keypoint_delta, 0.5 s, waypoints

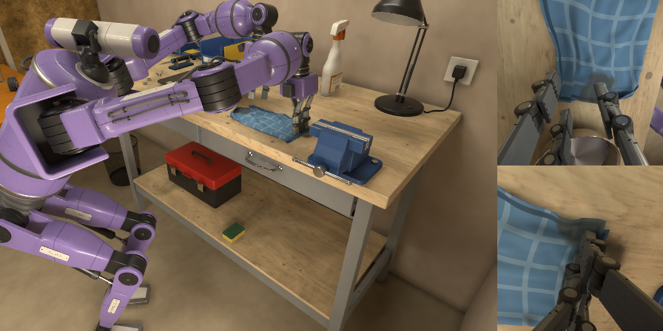R 163 480 953, 10 99 -9, 73 -14 -67, 0. L 23 429 1119, -11 97 -20, -45 -23 -87, 35. Camera 1397, 0 55 84, 100 0 0

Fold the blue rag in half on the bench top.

R501506500500500500500500500 L481461479530502448524506585
